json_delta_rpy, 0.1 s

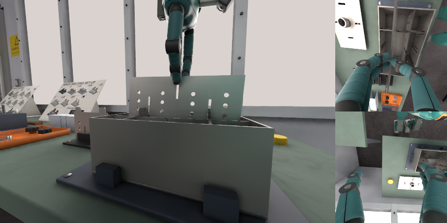R 317 -215 294, 0 0 -100, 0 100 0, 126, tips 0 -75 146, 12 74 147, -12 74 147. L 400 40 167, 10 6 -99, -99 11 -9, 0, tips 0 6 144, 12 -7 146, -12 -8 146. Base. Head 11 4. Camera 185 18 117, 98 19 -8, 19 -98 0

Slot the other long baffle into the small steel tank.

{"left": {"position": {"x": -0.4, "y": 2.1, "z": -7.5}, "rotation": {"roll": -0.6, "pitch": 0.3, "yaw": 0.0}}}
